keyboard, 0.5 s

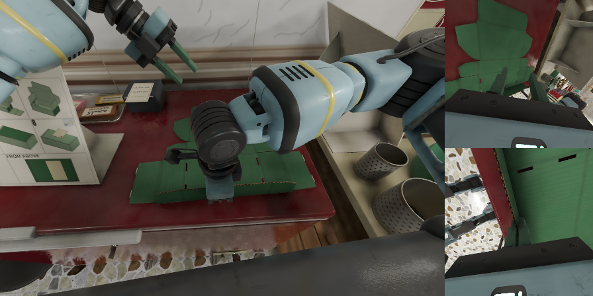R -9 387 166, -1 100 -1, -10 1 100, 3. L -94 215 408, 61 79 3, 79 -61 4, 44. Base. Head -8 52. Camera 427, 0 79 61, 100 0 0

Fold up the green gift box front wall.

R> d25 r36 s6 e2 j10 x2
